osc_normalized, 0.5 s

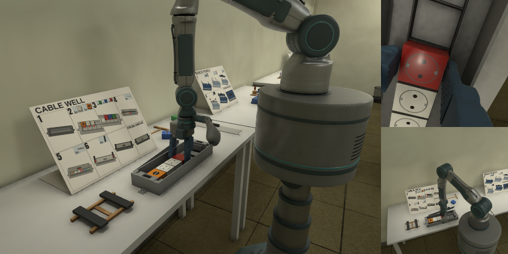R 321 278 30, 0 0 -100, -97 -23 0, 55. Base. Camera -299 871 469, 67 -66 -34, -70 -71 0

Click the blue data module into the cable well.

[0.002, 0.002, 0.115, 0.003, 0.009, 0.001, -0.22, 0.000, 0.000, 0.000]
